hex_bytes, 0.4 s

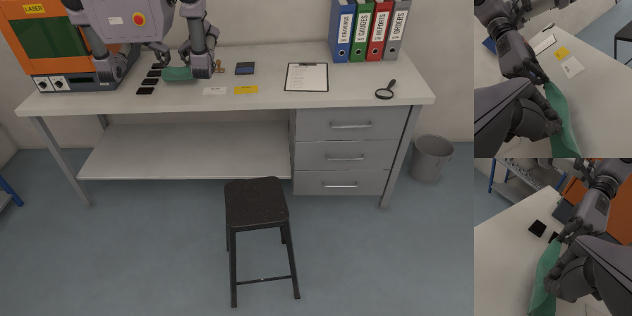R -338 769 1634, 0 100 0, -98 0 18, 0, tips 14 41 124, 20 48 125, 5 42 122, -12 43 56, -28 40 51. L -465 769 1645, 0 100 0, -100 0 -2, 0, tips 14 -43 124, 21 -50 125, 5 -44 124, -12 -43 56, -28 -40 51. Base. Camera 1773, -6 67 74, 100 9 0

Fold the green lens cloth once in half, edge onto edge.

9EE7CE9938018027BDFF38008008008008008008008008008008008008008008009EE8359928007FE846FFF800800800800800800800800800800800800800800800800800800
